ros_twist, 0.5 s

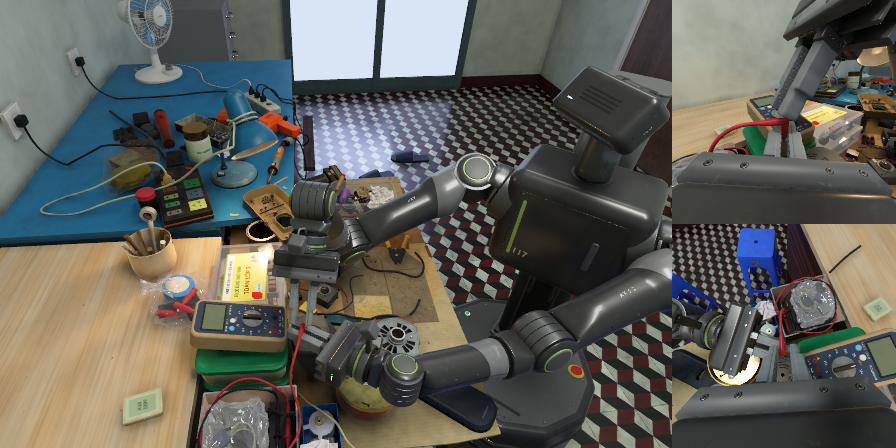R 659 -300 879, 49 26 -83, 53 -85 4, 17. L 666 -310 837, 17 -98 -2, -97 -17 -15, 7. Camera 1006 46 1496, -61 -47 -64, -62 78 1

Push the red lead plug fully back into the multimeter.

right_twist: {linear: {x: 0.003, y: 0.006, z: -0.027}, angular: {x: 0.00, y: 0.00, z: 0.00}}
right_gripper: {position: 0.017}
left_twist: {linear: {x: 0.000, y: 0.000, z: 0.000}, angular: {x: 0.00, y: 0.00, z: 0.00}}
left_gripper: {position: 0.000}
